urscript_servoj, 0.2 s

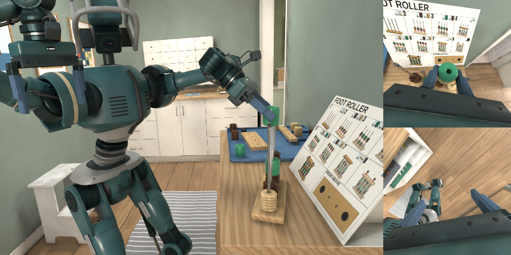R joints 17 120 20 122 -45 102 -142, 259 -326 345, 0 0 -100, 0 -100 0, 110. L joints 101 18 -88 93 -126 93 86, 586 62 263, 71 18 -68, 24 -97 0, 41. Torso joints 403. Base. Camera 807 -593 408, -57 78 -25, 81 58 -7
servoj([0.2889, 2.0894, 0.3454, 2.1345, -0.7793, 1.7827, -2.4732]) # right
rq_move(0) # right
servoj([1.7609, 0.3222, -1.5325, 1.6279, -2.2062, 1.6267, 1.5017]) # left
rq_move(161) # left
set_torso([0.403])
set_base([0.000, 0.000, 0.0000])

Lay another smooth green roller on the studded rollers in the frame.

servoj([1.7507, 0.3264, -1.5387, 1.6349, -2.2159, 1.6214, 1.5096]) # left
rq_move(184) # left
set_base([0.000, 0.000, -0.0001])
